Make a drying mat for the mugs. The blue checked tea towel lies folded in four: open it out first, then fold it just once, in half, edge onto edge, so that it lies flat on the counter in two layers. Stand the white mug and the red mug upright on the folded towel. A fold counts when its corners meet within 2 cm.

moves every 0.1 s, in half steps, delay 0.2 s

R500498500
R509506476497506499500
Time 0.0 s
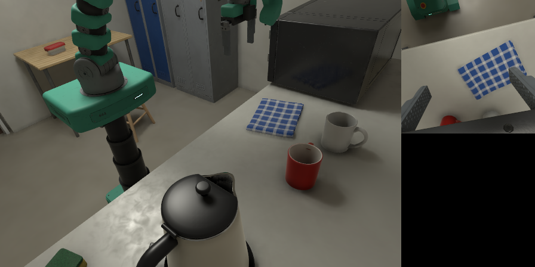C538 R524571448500600500568500573110e470480461

R522520440495516498500
R532530413492522496500
R533536406492522494500
R532538407490522495500
R531534405490524495500
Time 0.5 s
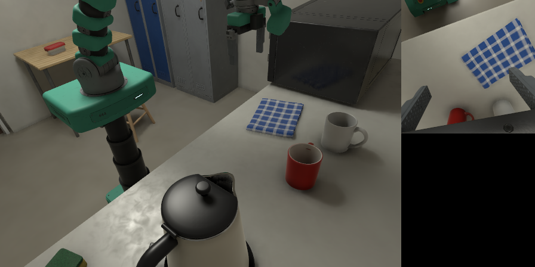C538 R529576434502600496576501565110e475483455

R532534407490524495500
R530536407490524495500
R532534407490522495500
R532536407490522495500
R532536407489524493500
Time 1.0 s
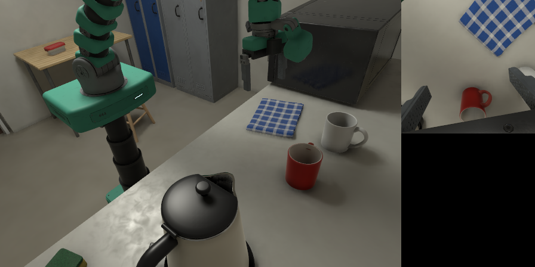C538 R538586409504599488588502547110e484495442

R532536409489524493500
R532534407490522495500
R532536407490522495500
R531532411489522493500
R527530419490520495500
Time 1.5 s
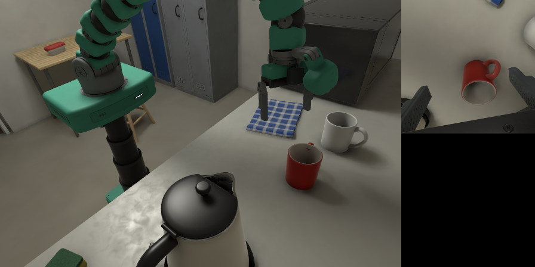C538 R546595386503598481596502529110e494511428

R521528432492518496500
R514516461
R502504489
hold
R501498502497500499500
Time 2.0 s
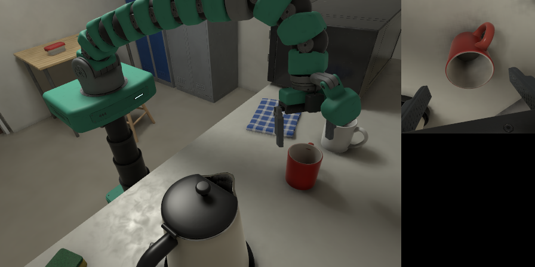C538 R553602367503597475599500513110e501529417

hold
R499496503
hold
hold
R496496501
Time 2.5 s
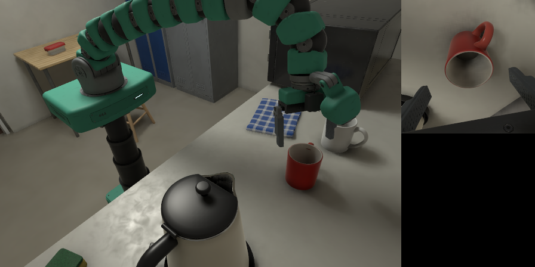C538 R553602367504596473599500513110e501529418

R496494501
hold
hold
R501530496
R501564491
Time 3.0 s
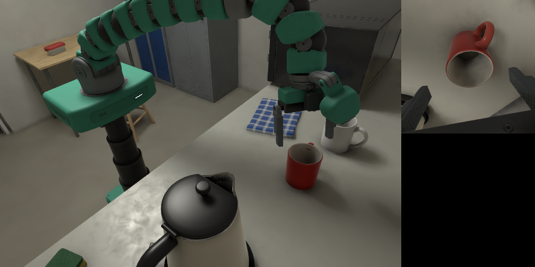C538 R553602367504596473599500513110e501528418

R502578489
R501570491500500500500
R499556492
R499542492
R499522496
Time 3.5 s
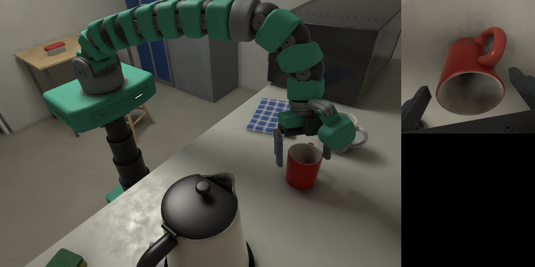C538 R553618365503596474599501513110e503538415

R500508500
hold
R498496501500500500460
R498496501500500500460
R500498500500500500460
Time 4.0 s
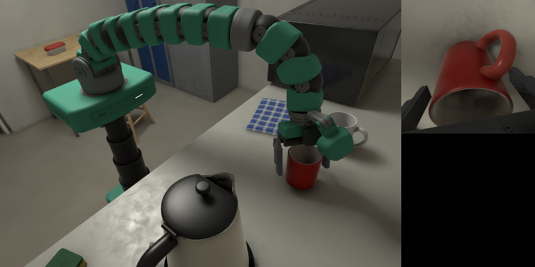C538 R554623364503596474599500513110e503542414

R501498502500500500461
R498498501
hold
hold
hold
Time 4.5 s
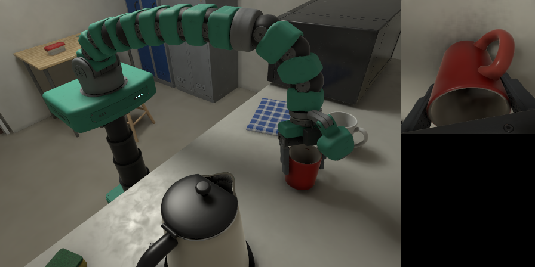C538 R554623364503596474599501513079e503543414

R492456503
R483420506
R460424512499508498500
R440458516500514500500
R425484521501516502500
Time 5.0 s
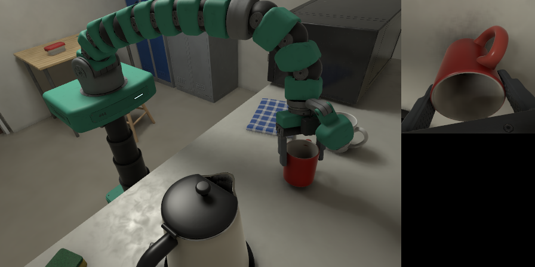C538 R551613364503596473599500512082e502536415

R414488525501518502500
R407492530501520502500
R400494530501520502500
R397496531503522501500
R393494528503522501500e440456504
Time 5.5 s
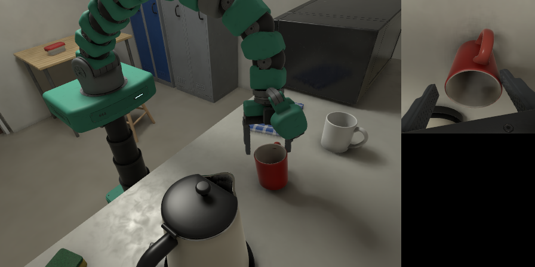C538 R530611371500596473600499496088e489517419

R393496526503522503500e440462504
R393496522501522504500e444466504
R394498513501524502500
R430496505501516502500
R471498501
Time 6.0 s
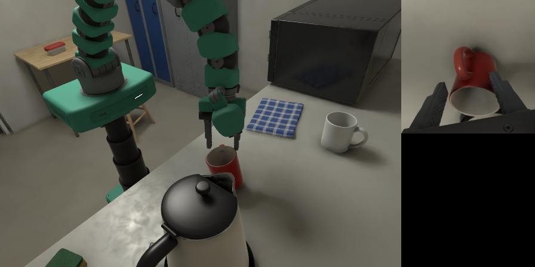C538 R502611377495596473597499477060e473505422

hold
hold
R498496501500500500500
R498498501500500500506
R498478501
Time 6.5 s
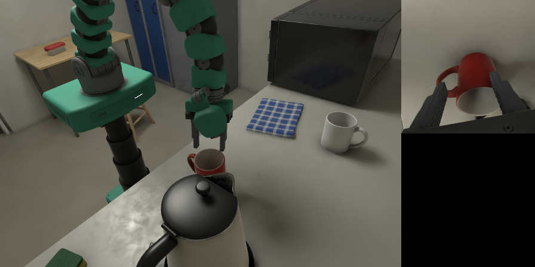C538 R496611378493596474596500472060e469503422

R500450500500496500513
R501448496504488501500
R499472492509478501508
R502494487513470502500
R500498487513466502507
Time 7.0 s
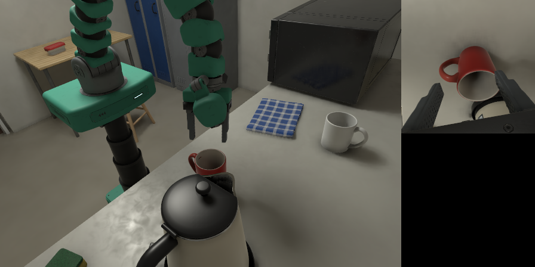C538 R496603377494597476597500478081e465498422

R497500486511466502500
R499500484511468501507
R501500483513468500500
R498500482513468500508
R497502484511466501500
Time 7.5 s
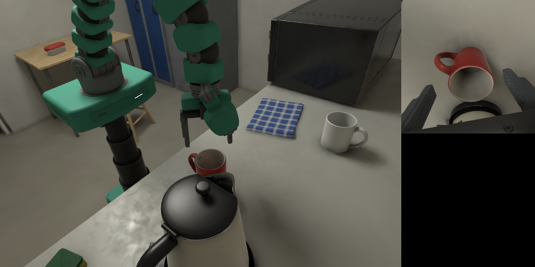C538 R496603373499599486600503508095e459500413

R496500482511468501507
R498500482511468501500
R497502486511468502500
R498500488509476501500
hold
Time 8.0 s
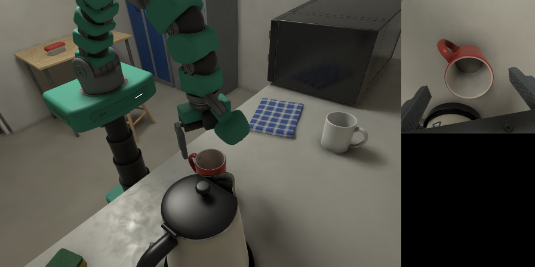C538 R495604368500600497592501539110e457505404

hold
hold
hold
R499526498
R499554498
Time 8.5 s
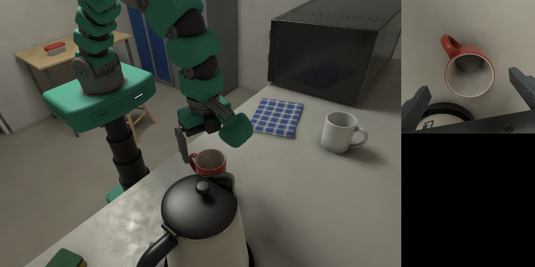C538 R495604367500600500589500545110e457507402

R499568498500498500500
R498562501
R499552503497500499500
R499540503
R500518500
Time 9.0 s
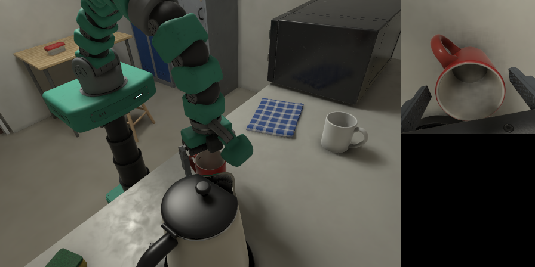C538 R495619366500600500589500546110e460515399

hold
R500496500
R501498502500500500460
R500498500500500500460
R498496501500500500460
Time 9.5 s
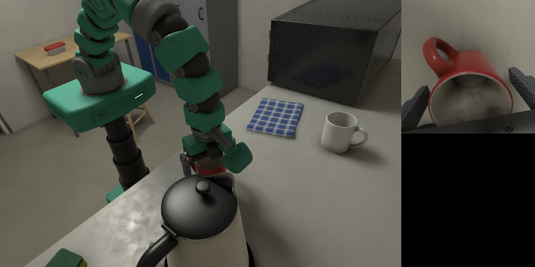C538 R495623366500600499589500546110e461518399

R498496501500500500478
hold
hold
hold
hold
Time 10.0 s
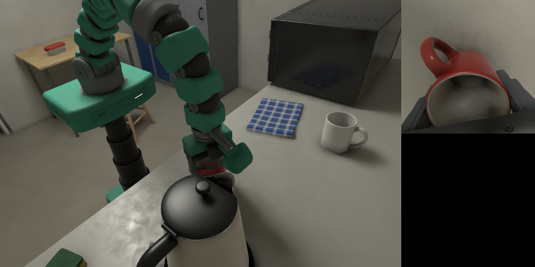C538 R495623366500600500589500546078e461518399

R480468511499504498500
R459444522499510498500
R429450535502520499500
R407480538503530501500
R399494526503536501500e415474497
